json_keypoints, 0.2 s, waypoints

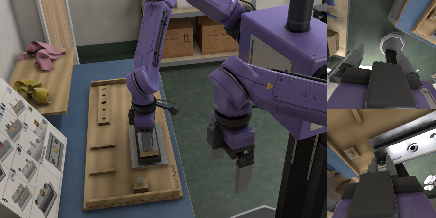R 473 -71 92, 0 0 -100, -40 -92 0, 27. L 401 286 269, 0 0 -100, 0 -100 0, 94. Base. Camera 707 806 837, -26 -78 -57, -94 35 -5
{"right": {"points": [472.7, -71.3, 212.1, 482.3, -49.9, 92.1, 463.6, -92.8, 92.1]}, "left": {"points": [400.8, 286.3, 389.0, 400.8, 229.4, 268.9, 400.8, 343.4, 269.0]}, "base": [0.0, 0.0, 0.000]}

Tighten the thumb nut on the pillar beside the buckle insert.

{"right": {"points": [473.0, -71.5, 212.3, 482.7, -69.5, 92.3, 463.1, -73.2, 92.3]}, "left": {"points": [400.4, 286.7, 388.5, 400.5, 229.7, 268.5, 400.5, 343.7, 268.5]}, "base": [-0.2, 0.0, 0.001]}
